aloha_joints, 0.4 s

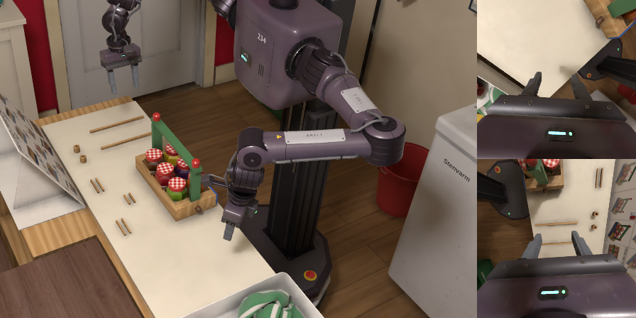R joints 133 60 -129 118 -71 23 -125, 425 -243 225, 0 17 -98, 100 1 0, 60. L joints 108 81 -114 115 -77 8 -105, 393 334 139, 0 -18 -98, -76 -64 11, 60. Torso joints 690. Base. Camera 1030 1237 1280, -44 -63 -64, -85 53 7
[1.884, 1.405, -1.987, 2.016, -1.345, 0.143, -1.831, 0.54, 2.314, 1.044, -2.248, 2.054, -1.248, 0.407, -2.185, 0.55, 0.690, 0.000, 0.000, 0.000]

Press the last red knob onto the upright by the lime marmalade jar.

done
